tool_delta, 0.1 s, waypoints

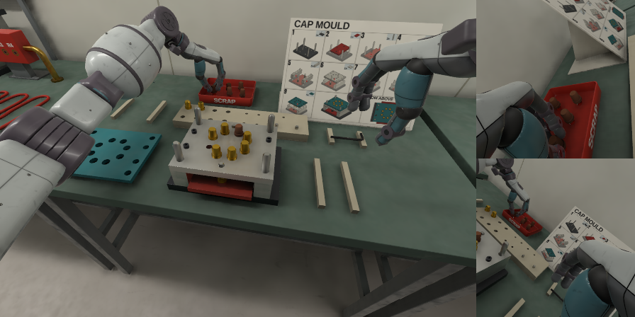R 244 219 331, -1 99 12, -9 -12 99, 70, tips 22 13 153, 33 103 155, 9 103 154. L -94 365 762, 10 99 6, -86 12 -50, 9, tips 21 -43 153, 34 -71 154, 8 -72 154. Base. Camera 412, 0 70 72, 100 0 0

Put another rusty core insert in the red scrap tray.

R500500500500500502501t500500500i500500500m500500500 L499500505500500500502t500502500i500499500m500499500 B500500500
